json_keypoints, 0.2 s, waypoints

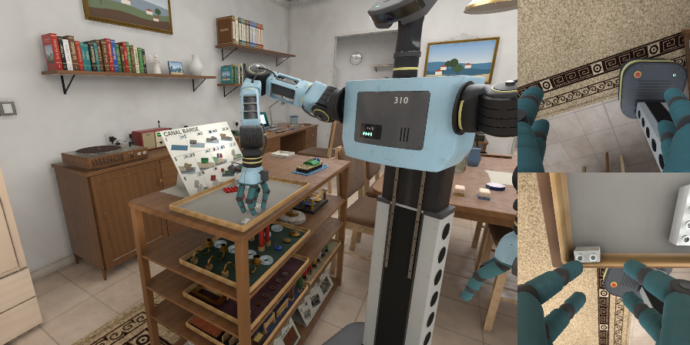R 350 -281 67, 0 1 -100, -94 -34 -1, 38, tips 18 -27 131, 19 27 131, -19 27 131, -19 -27 131. L 281 346 68, 0 0 -100, 0 -100 0, 112, tips 19 66 131, 19 -66 131, -19 -66 131, -19 66 131. Base. Camera 851 403 421, -58 -76 -27, -79 61 -2
{"right": {"points": [350.3, -283.1, 187.3, 377.8, -271.7, 67.5, 323.0, -291.2, 67.1], "thumb": [18.5, -27.3, 131.0], "index": [18.6, 27.0, 131.0], "middle": [-18.6, 27.1, 131.1], "ring": [-18.6, -26.9, 131.3]}, "left": {"points": [280.3, 345.5, 188.3, 280.6, 279.7, 68.3, 280.4, 411.4, 68.3], "thumb": [18.5, 66.1, 131.0], "index": [18.6, -66.1, 131.0], "middle": [-18.6, -66.1, 131.0], "ring": [-18.6, 66.1, 131.0]}, "base": [0.0, 0.0, 0.000]}

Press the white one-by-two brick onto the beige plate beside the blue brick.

{"right": {"points": [348.8, -282.6, 188.2, 376.4, -271.2, 68.4, 321.8, -290.7, 68.0], "thumb": [18.5, -27.4, 130.9], "index": [18.6, 27.1, 131.0], "middle": [-18.6, 26.5, 131.1], "ring": [-18.6, -27.1, 131.3]}, "left": {"points": [279.2, 345.9, 188.6, 279.4, 280.1, 68.7, 279.4, 411.8, 68.6]}, "base": [-0.3, 0.0, 0.035]}
